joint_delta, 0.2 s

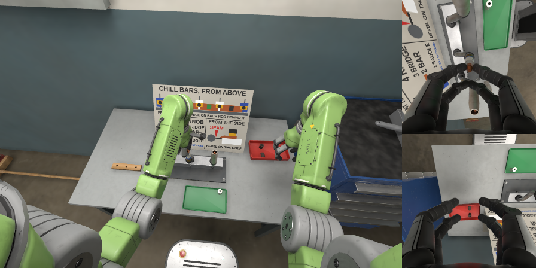R joints 13 -25 89 50 118 151 15, 464 -283 1042, 0 0 -100, -1 100 0, 35, tips 18 -26 146, 18 26 146, -18 26 146, -18 -25 146. L joints -13 -12 59 67 117 151 121, 481 110 986, 0 1 -100, -99 15 0, 9, tips 19 13 146, 18 -12 147, -18 -6 145, -18 6 145. Torso joints 811. Base. Head 5 55. Camera 105 6 1647, 57 5 -82, 9 -100 0

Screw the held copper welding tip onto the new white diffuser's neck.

R500500500500500500500501t500500500i500500500m500500500r500500500 L502502509484519484417491t500491496i502513494m500511495r500489495 B500500500 E500500
